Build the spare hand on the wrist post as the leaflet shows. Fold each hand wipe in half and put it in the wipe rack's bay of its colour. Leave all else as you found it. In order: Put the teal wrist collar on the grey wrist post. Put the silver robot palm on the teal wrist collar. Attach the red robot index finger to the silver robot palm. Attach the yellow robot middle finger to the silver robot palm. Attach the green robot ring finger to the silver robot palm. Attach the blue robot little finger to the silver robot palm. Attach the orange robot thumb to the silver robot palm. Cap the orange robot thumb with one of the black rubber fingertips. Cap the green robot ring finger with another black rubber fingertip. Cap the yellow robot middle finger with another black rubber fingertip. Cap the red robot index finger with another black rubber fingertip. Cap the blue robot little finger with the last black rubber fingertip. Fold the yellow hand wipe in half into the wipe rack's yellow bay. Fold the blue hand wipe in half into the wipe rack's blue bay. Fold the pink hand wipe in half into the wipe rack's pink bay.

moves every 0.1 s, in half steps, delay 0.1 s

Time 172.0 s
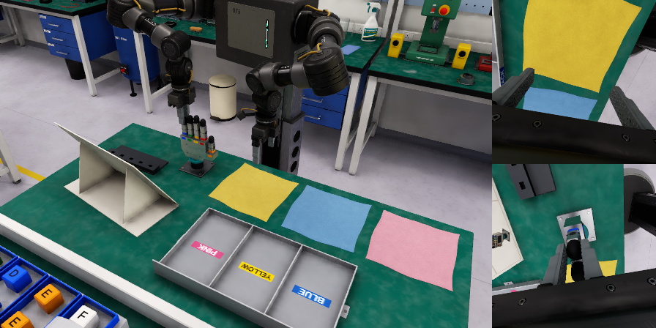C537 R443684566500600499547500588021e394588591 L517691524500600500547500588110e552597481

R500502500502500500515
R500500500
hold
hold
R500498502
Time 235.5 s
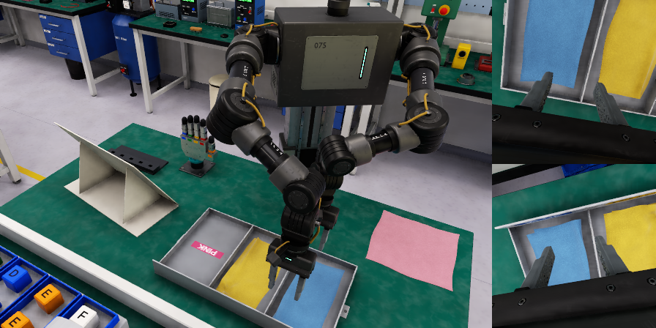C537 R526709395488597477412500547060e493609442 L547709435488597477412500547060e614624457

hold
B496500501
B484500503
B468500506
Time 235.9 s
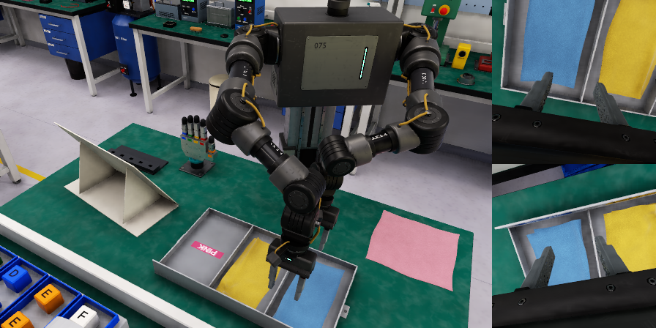C537 R526709396488597477412500547060e493609445 L547709436488597478412500547060e614624459

B456500508
B452500510
B455500510
B465500508
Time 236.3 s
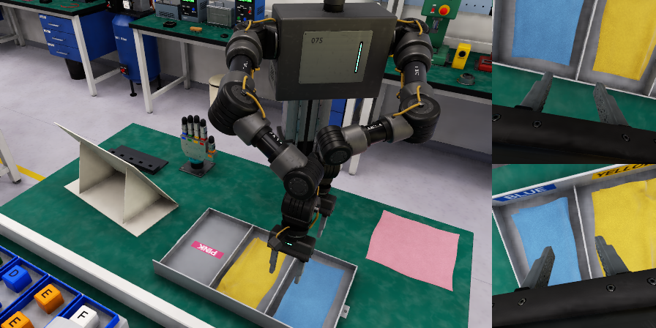C537 R528709414489597477411500545060e494609462 L548708455488597477411500545060e614624480

B482500504
B495500505
B500500514
B500500528
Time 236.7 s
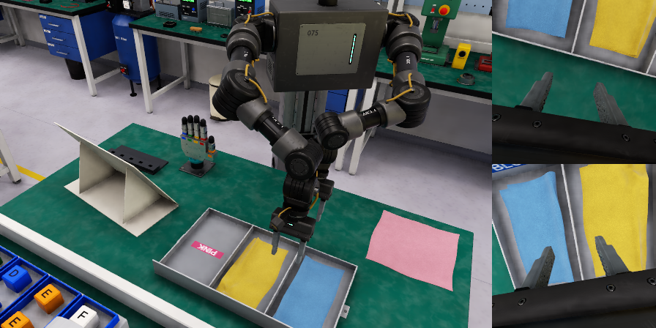C537 R531709420489597476410500543060e497609465 L550709461489597477410500543060e616624486

R504492509 L502494509 B500500542
R508490512 B499500553
L507498505 B498500562
R505504495 B498500569
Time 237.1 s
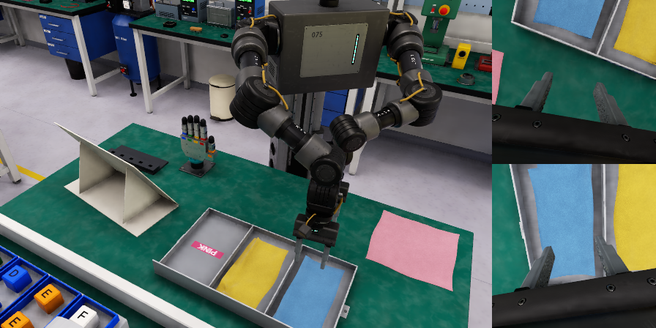C537 R554708418492597475405500530060e516609456 L567708461492597475405500531060e631624495

B499500573
L500500498 B499500575
B498500574
B498500570
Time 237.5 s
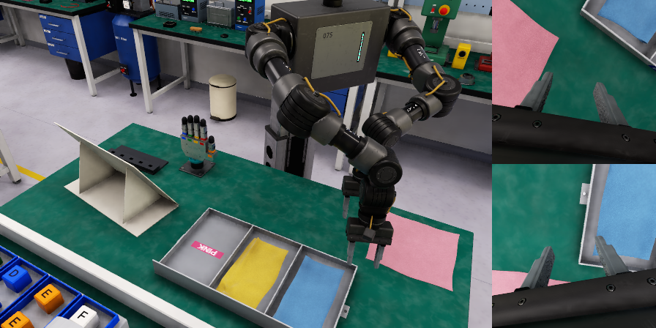C537 R591709419498597474400500509060e546609449 L595709464497597475400500509060e650624513

B498500563
B498500554
L496500497 B499500543
R494500499 B500500531
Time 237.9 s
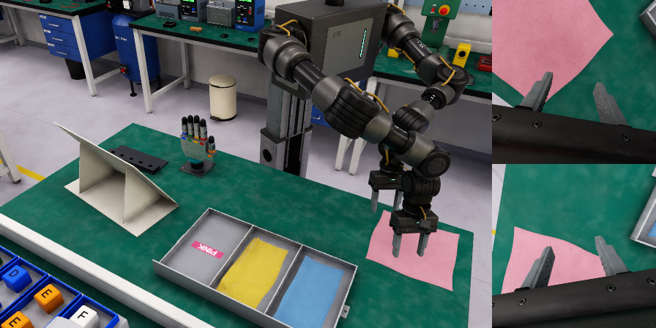C537 R621709428502597474400500490060e569609449 L616709473502597474400500491060e660624529

L496500499 B500500516
R494500497 L496500499
Re502492500
R496500499
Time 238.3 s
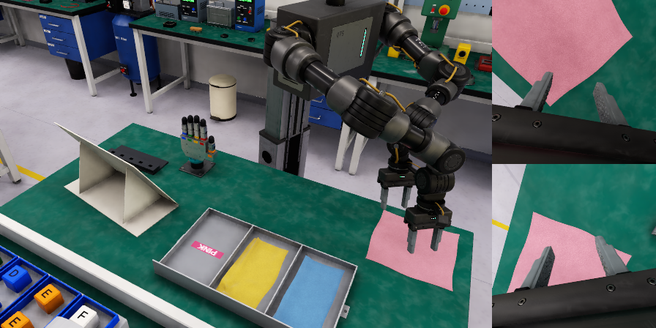C537 R627709430504597474401500486060e573608449 L621709475503597474401500486060e661624531

hold
hold
hold
hold
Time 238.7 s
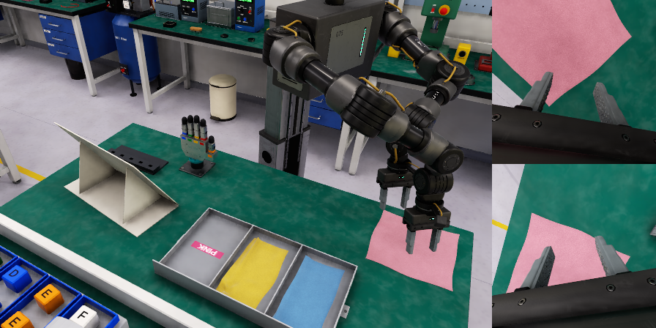C537 R626709430504597474401500486060e573608449 L621709475503597474401500487060e661624531

hold
R500502502500504500500 L504502501500504500500
R501506504500508500500 L512506500500508500500
R503512507500514500500 L522510500500514500500
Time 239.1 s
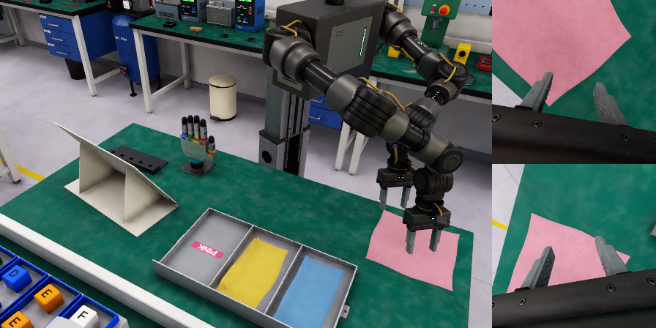C537 R626709430503597474401500488060e573609449 L621709475503597474401500489060e662624532

R505516507500518500500 L530512501500518500500
R504520509500522500500 L536514501500522500500
R504524511500524500500 L538516501500524500500
R502524513500526500500 L540518501500526500500
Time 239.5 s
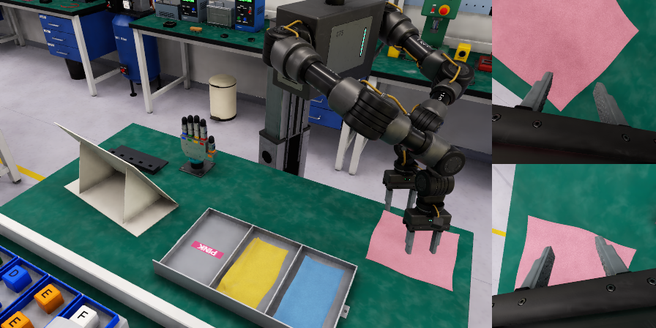C537 R627713432500597474400500502060e577613452 L627712475499597474400500502060e668624535

R504522511500526500500 L540518501500526500500
R504524511500526500500 L540518501500526500500
R502526511500526502500 L542518502500526500500
R501526508500526502500 L540518501498526500500
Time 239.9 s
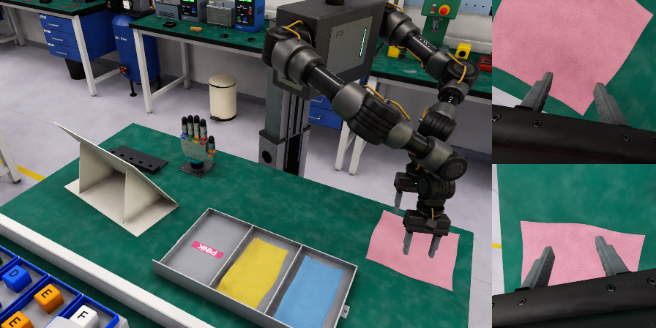C537 R628718434495597475402500521060e581619456 L636716475495597475402500521060e674625538

R503526507498526500500 L540520501498526500500
R501526506498526500500 L540522501500526500500
R501524506500526500500 L538524503500524500500
R501526504500520500500 L530530501500518500500
